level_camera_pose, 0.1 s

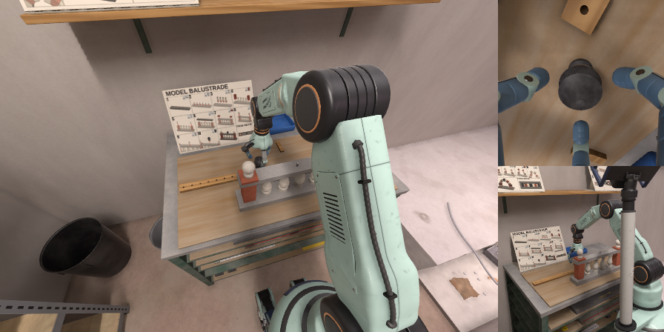R 48 571 527, 0 100 0, -25 0 97, 68, tips 0 -42 147, 36 21 147, -36 21 147. Base. Head -14 50. Camera 646, 0 77 64, 100 0 0
R512643382500600500475500597068t500500500i500500500m500500500 B500500500 E500500

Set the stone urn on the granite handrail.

R512646382500600500475500597068m501500500
